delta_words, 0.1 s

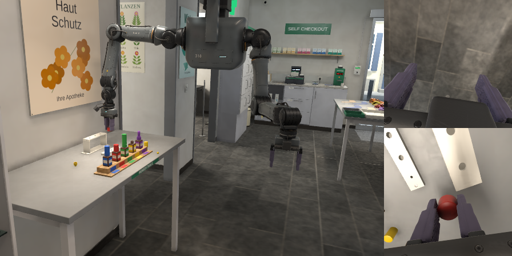R -494 477 1859, 0 100 0, -86 0 50, 29. L 399 448 1217, 0 100 0, -96 0 29, 94. Base. Camera 1473, 1 24 97, 100 -3 0

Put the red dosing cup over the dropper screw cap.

R right 18 up 6 near 48 cw 8 close 29 L right 0 B500500500
